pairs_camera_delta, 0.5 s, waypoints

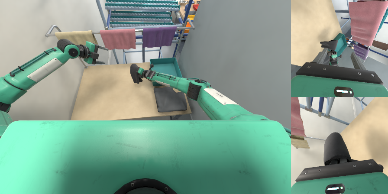R -93 -248 908, -71 -38 60, 55 25 80, 4. L -274 -274 650, 47 -20 86, 39 -83 -40, 80. Base. Head 0 62. Camera 901, 0 -47 -88

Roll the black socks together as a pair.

R: position x=+0 y=-1 z=+0 rotation rx=-2.6 ry=-1.5 rz=+2.5 grip=-4 | L: position x=+0 y=+0 z=+0 rotation rx=-0.1 ry=+0.0 rz=+0.0 | base forward=+0 left=+0 turn_left=+0.0 | head pan=-0.1 tilt=+0.0
